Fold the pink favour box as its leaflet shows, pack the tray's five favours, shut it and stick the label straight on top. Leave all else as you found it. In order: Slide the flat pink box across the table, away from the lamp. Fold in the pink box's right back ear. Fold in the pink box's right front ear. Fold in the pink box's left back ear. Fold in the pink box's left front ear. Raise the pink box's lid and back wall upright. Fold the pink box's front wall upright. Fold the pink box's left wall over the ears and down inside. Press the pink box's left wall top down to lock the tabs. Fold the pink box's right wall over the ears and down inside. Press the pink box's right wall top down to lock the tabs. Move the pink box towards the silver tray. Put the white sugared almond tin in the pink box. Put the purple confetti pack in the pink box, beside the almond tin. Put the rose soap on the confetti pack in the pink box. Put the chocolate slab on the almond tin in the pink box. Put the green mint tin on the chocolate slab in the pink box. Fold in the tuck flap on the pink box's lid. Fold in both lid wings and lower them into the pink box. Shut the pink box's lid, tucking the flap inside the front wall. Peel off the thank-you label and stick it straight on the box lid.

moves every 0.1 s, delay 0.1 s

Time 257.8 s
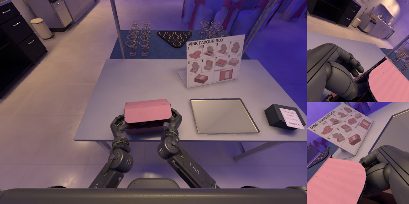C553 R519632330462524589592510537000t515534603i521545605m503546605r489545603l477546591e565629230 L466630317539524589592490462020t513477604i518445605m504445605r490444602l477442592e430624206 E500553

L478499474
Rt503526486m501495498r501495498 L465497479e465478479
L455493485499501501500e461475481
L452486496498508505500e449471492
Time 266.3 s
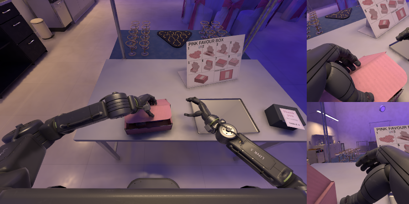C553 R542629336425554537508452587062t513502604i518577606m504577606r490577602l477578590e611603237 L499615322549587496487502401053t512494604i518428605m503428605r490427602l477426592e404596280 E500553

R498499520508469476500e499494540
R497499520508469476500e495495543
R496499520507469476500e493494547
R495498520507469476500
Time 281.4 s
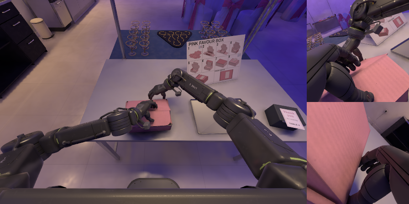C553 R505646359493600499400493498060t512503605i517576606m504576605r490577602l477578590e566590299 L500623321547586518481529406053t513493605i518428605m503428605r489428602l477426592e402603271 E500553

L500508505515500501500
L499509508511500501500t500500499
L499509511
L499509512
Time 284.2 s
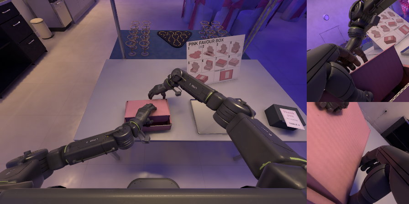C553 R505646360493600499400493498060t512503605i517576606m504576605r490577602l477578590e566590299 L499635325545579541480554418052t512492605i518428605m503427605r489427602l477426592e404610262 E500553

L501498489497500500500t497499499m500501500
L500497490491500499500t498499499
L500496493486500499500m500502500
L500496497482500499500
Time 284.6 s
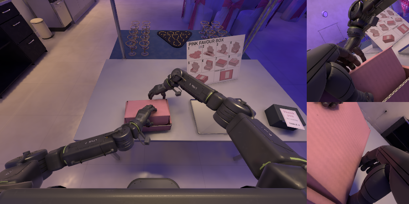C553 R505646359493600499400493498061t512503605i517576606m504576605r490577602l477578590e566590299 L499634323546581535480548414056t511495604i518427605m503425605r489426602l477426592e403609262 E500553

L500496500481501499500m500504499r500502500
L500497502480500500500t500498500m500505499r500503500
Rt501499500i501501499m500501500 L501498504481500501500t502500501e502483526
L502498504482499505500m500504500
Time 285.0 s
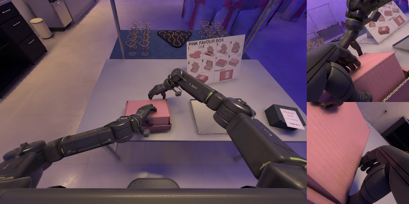C553 R505646359493600499400493498061t512503605i517576606m504576605r490577602l477578590e566590299 L499633323547587517481529406052t511492604i517428605m503428605r490427602l477426592e402604269 E500553

Rt500499500 L504499505483498508500t502501500r500502500
Rt500499500i501502500 L505500505485498510500
L505501504485499510500m500500501
L503501504484500508500m500499501
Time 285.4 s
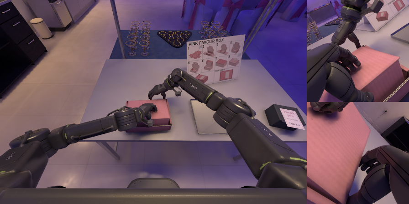C553 R505646359494600499400494498062t513502605i518577605m504577605r490577602l477578590e566590299 L500633324539592503481512403051t512493604i517428605m504431605r490428602l477426592e405601276 E500553

Ri500502500 L502502503482500505500m500498501
L501503503482500502500
L501505502484500500500m499498500
L500506500489500499500r499499501
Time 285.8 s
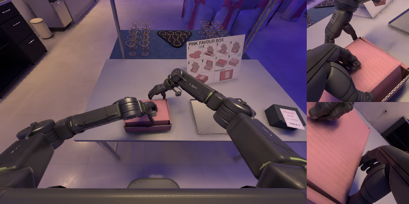C553 R505646359493600499400493498063t512502605i517578605m504577605r490577602l477578590e566590299 L500634324534592483481489402053t512493604i517428605m503429606r490429602l477426592e410598283 E500553

Ri501500500 L500506500494500499500m500499500
L500507499r499498501
L500506499499500500500
hold
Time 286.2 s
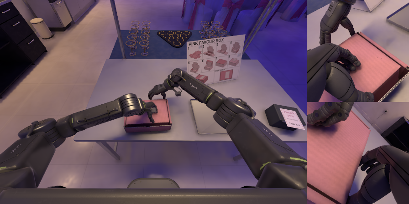C553 R505646359493600499400493498063t512502605i518578605m504577605r490577602l477578590e566590299 L500636324535591478481484403053t512493604i517428605m503428606r489428602l477426592e410598283 E500553

Ri501500500 Lr500498500
hold
Ri500499500
hold
R501498499t500502500i500497500m500497500r500498500l500498501
R502492502500503500500t500508500i500492500m500491500r500493500l500492501 L500495499r499497500
R504484506500507500500t500512500i500487500m500488500r500489500l500488501 L500489499
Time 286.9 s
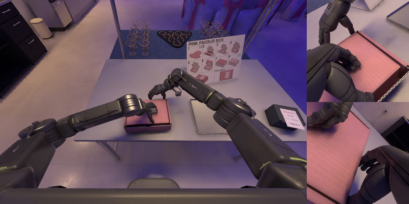C553 R505646359493600499400493498062t512502605i517577605m504577605r490577602l477578591e566590299 L500637324534591478481484403053t512493604i517428605m503428606r490428602l477426592e410598283 E500553

R505471507t500511500i500487500m500488500r500489500l499488500 L500479500
R508461505t500510500i500489500m500490500r500488500l499491500 L497473500501501500500r500501500e496486508
R527464499t500508500i500495500m500495500r500495500 L487473501504508500500r501502500
R548474493t500503500i500497500m500496500r500495500 L475477502508517501500
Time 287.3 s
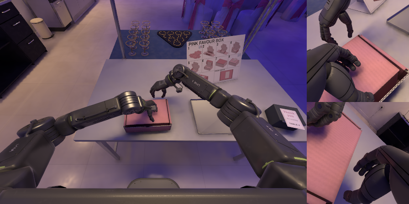C553 R507636362494600500400494504032t513516605i517561605m504561605r490562603l477563592e572586299 L500630325534591478480484403053t512493604i517428605m503428606r489426602l477426592e408595285 E500553

R566484487500501500500i501500500m499500500 L466484503512524501500
R575489483t501510498i500493499m500497499 L460489504515529501500
R579490478501504501500t500502500i500499500m500499500 L456493505516531501500
R580491475502508502500t500507499i500497500m500498500 L452494506517532501500
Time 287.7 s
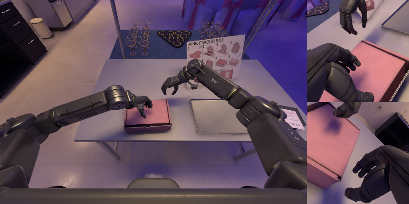C553 R528630358493600501400493505023t513522604i518556605m503559605r490559603l477561592e590584292 L488626326528594482454497411053t512493604i517428605m503428606r490427602l477426592e396587279 E500553

R580493469505515504500t499497501i500503501m500501501 L450495507517532501500
R579496465507521505500i500502500 L450496507517532501500
R579496461508525507500 L450496508517532501500
R580496459509528507500t500498500 L450496507517532501500
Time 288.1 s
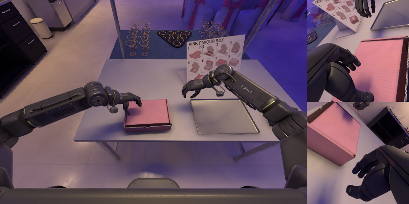C553 R554628349490599509403488522025t512521605i518558605m503559605r490559603l477561592e613582271 L472624329521597491425511434053t512493604i517428605m503428606r490427602l477426592e385578271 E500553

R579495457509528507500 L451496506517532501500
R577494456509528507500 L454496505516530501500
R571494460508526507500 L468496503512522500500
R564495464508524506500
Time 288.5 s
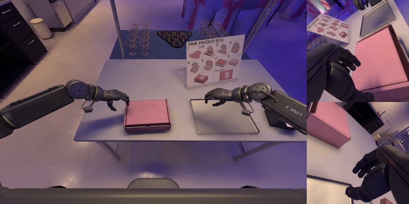C553 R576627338486597521414477546026t512520605i518559605m503559606r490559603l477561592e624572251 L458623332519598501409518463053t512493604i517428605m503428606r490427602l477426592e381575267 E500553

R560497468507523505500 L493500500
R558499470506522504500 L498500500
R558500469506523503500
R559499468506523504500
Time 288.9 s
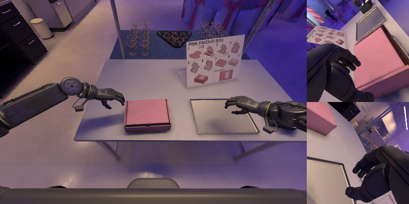C553 R596625327486593533431466564026t512520605i518559605m503559606r490559603l477561592e629552238 L453623332520598505406520474053t512493604i517428605m503428606r490427602l477426592e381575266 E500553

R561499468507525504500
R565500469507525505500
R568502470506526505500e498497476
R569504472506525505500
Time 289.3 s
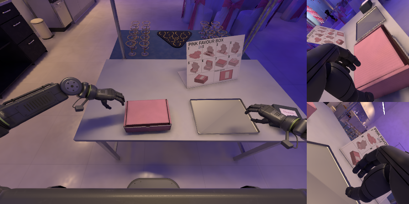C553 R618625317492589544455457578026t512520605i518559605m503559606r490559603l477561592e628544227 L454623332520598505406520474053t512493604i517428605m503428606r490427602l477426592e381575266 E500553

R568507474505525505500
R566509476505524505500
R564509477504524505500
R563508479504524505500
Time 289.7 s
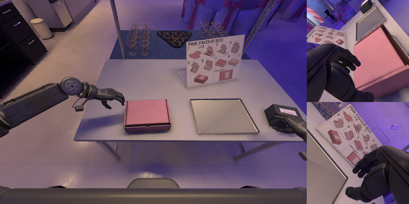C553 R641627308499586550481450585026t512520605i518559605m503559606r490559603l477561592e628545224 L454623333520598505406520474053t512493604i517428605m503428606r490427602l477426592e381575266 E500553

R562508481504524505500
R561508482504524505500
R562508481504524504500
R550506485504519503500
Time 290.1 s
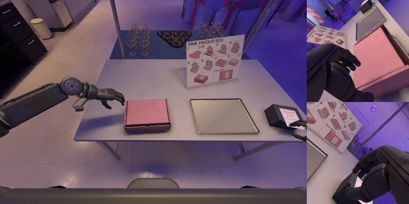C553 R662630302508584553507446584026t512520605i518559605m503559606r490559603l477561592e628549226 L453623333519598505406520474053t512493604i517428605m503428606r490427602l477426592e381575266 E500553

R531503491502512502500
hold
hold
hold
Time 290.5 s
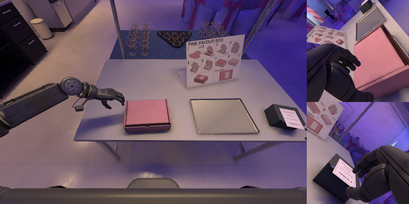C553 R673632299513583554520445581026t512520605i518559605m503559606r490559603l477561592e628551228 L453623333519598505406520474053t512493604i517428605m503428606r490427602l477426592e381575266 E500553

hold
R499500499
hold
L498499499
hold
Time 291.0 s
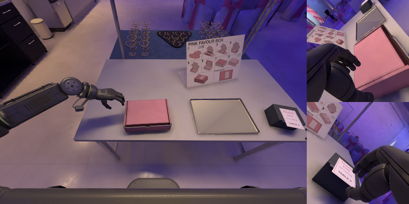C553 R673632299513583554520445581026t512520605i518559605m503559606r490559603l477561592e629551228 L453623333519598505406520474053t512493604i517428605m503428606r490427602l477426592e381575266 E500553

hold
hold
R499500500501500500500
R501508505504500499500
R503516510507501498500
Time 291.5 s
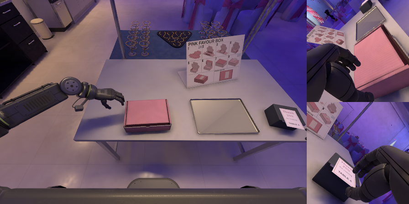C553 R673632299513583554520445581026t512520605i518559605m503559606r490559603l477561592e629551228 L453623333519598505406520474053t512493604i517428605m503428606r490427602l477426592e381575266 E500553

R503520513508501498500
R503519513507501498500
R502515514505500498500
R502510515504500498500
